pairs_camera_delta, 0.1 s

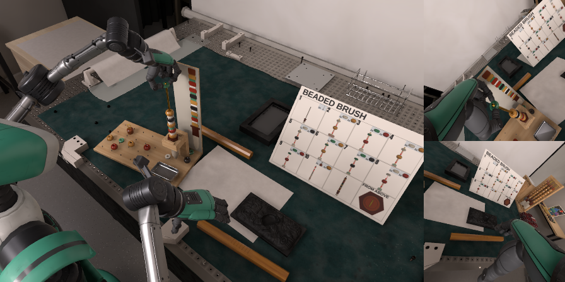R -33 189 755, 1 70 72, 90 -32 30, 96, tips 15 -12 123, 21 106 124, 4 106 125, -13 107 122, -28 104 102. L -136 -160 930, 1 70 72, -75 48 -45, 8, tips 18 -31 106, 18 -63 107, 6 -44 64, -10 -41 58, -22 -41 52. Base. Camera 1706, -1 -70 -72

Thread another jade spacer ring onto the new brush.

R: position x=+0 y=+0 z=+0 | L: position x=+0 y=+0 z=+0 grip=-2 thumb thumb_x=+1 thumb_y=+0 thumb_z=+2 index index_x=+0 index_y=+2 index_z=+2 middle middle_x=+0 middle_y=+0 middle_z=+0 ring ring_x=+0 ring_y=+0 ring_z=+0 little little_x=+0 little_y=+0 little_z=+0 | base forward=+0 left=+0 turn_left=+0.0
